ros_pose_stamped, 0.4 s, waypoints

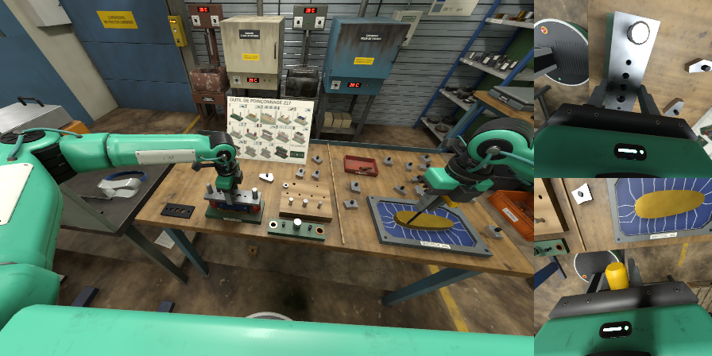R 437 -411 217, 0 0 -100, -2 -100 0, 19. L 540 150 105, -1 0 -100, 100 -9 -1, 56. Base. Head 3 46. Camera 137 3 616, 69 4 -72, 5 -100 0
right_pose: {position: {x: 0.4369, y: -0.4113, z: 0.2171}, orientation: {x: -1.000, y: 0.008, z: 0.000, w: 0.001}}
right_gripper: {position: 0.0186}
left_pose: {position: {x: 0.5398, y: 0.1502, z: 0.1049}, orientation: {x: -0.740, y: -0.673, z: 0.005, w: 0.001}}
left_gripper: {position: 0.0559}
base: {forward: 0.0000, left: 0.0000, turn_left: 0.000}
head: {pan: 0.051, tilt: 0.798}

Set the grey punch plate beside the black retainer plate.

right_pose: {position: {x: 0.4360, y: -0.4114, z: 0.2178}, orientation: {x: -1.000, y: 0.008, z: -0.001, w: 0.001}}
right_gripper: {position: 0.0113}
left_pose: {position: {x: 0.5397, y: 0.1502, z: 0.1614}, orientation: {x: -0.740, y: -0.672, z: 0.003, w: 0.000}}
left_gripper: {position: 0.0456}
base: {forward: 0.0000, left: 0.0001, turn_left: 0.000}
head: {pan: 0.053, tilt: 0.798}
